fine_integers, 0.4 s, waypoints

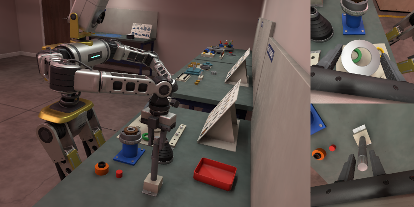R 518 -266 188, 0 0 -100, 98 -18 0, 32. L 363 109 124, -25 -78 -57, -95 30 0, 85. Base. Camera 745 -1009 632, -29 89 -35, 94 33 7
51781,-26603,18797,-24073,-20155,38,3207,36311,10930,12374,13383,-18336,7040,8539,0,0,0

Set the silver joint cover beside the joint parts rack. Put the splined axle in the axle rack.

51750,-26578,18781,-24096,-20114,43,3207,36598,17555,6780,13752,-18177,7140,7533,3,-3,-2
